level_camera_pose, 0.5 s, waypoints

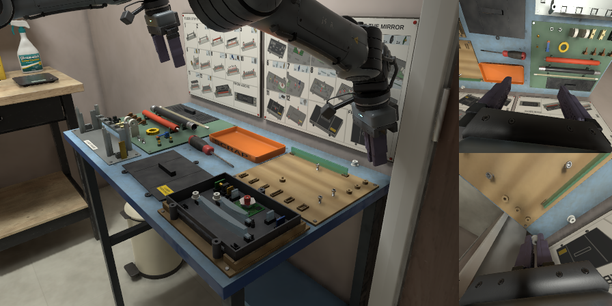R 309 328 674, 23 97 3, -12 0 99, 12. L -163 150 956, 16 98 10, -53 0 85, 94. Base. Camera 385, -1 41 91, 100 3 0
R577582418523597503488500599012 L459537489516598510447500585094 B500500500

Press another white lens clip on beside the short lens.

R544580399520597490541501591000
